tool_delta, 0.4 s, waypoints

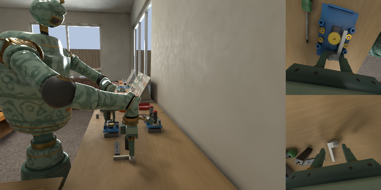R -47 379 690, 0 100 0, 14 0 -99, 54. L -202 376 1027, 1 100 0, -99 1 -16, 36. Base. Camera 1216, 0 20 98, 100 -1 0

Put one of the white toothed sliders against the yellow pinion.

R500498536500500501500 L500500501500500500489 B500500500
